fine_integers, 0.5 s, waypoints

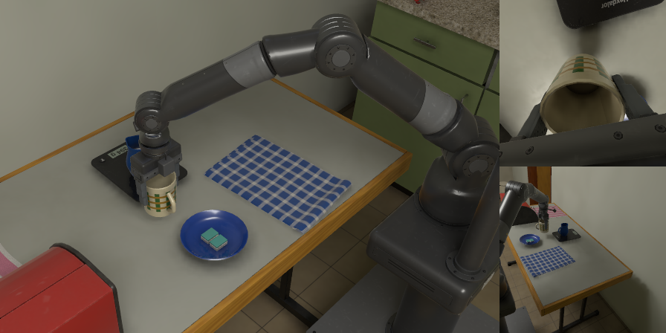R 539 510 106, -1 -1 -100, 0 -100 1, 82. Camera -289 1134 1077, 50 -57 -66, -72 -69 5
53899,51050,10621,31324,-23,-109,8159

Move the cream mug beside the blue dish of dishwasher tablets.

54043,52306,5928,31346,48,-101,7500
